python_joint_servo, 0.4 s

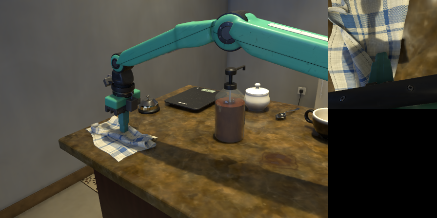R joints -7 68 42 62 -1, 682 88 1015, 14 2 -99, 14 -99 0, 0. Camera 38 559 1386, 65 -66 -37, -73 -68 -7
arm.servo_j([-0.129, 1.189, 0.725, 1.083, -0.015])
arm.gripper.move(0.000)

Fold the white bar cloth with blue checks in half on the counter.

arm.servo_j([-0.107, 0.985, 1.129, 0.883, -0.037])
